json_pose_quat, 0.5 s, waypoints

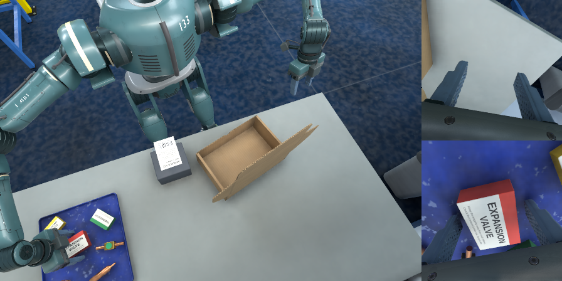R 426 -539 20, -3 21 -98, -100 -9 1, 81. L 346 384 179, 20 2 -98, -9 100 0, 60. Base. Camera 656 -146 876, -37 19 -91, 48 87 -1
{"right": {"position": [0.426, -0.539, 0.020], "rotation": [0.069, -0.734, 0.671, 0.080], "gripper": 0.081}, "left": {"position": [0.346, 0.384, 0.179], "rotation": [0.102, -0.045, 0.994, 0.007], "gripper": 0.060}, "base": [0.000, 0.000, 0.000]}

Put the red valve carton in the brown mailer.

{"right": {"position": [0.425, -0.539, 0.021], "rotation": [0.070, -0.731, 0.675, 0.079], "gripper": 0.046}, "left": {"position": [0.346, 0.383, 0.179], "rotation": [0.104, -0.046, 0.993, 0.006]}}
